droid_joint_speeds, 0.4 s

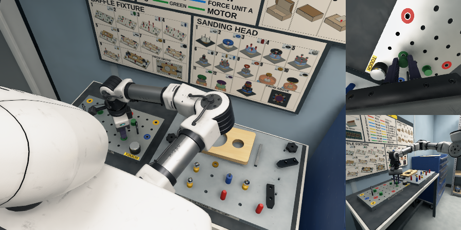R joints 25 102 -101 113 -83 76 -49, 633 231 60, 0 0 -100, 70 71 0, 21. Torso joints 555. Base. Camera 97 -208 887, 62 27 -74, 39 -92 0

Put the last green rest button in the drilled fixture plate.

[-0.01, -0.03, -0.04, 0.00, -0.04, -0.03, 0.01, 0.92, 0.000, 0.000, 0.000, 0.000]
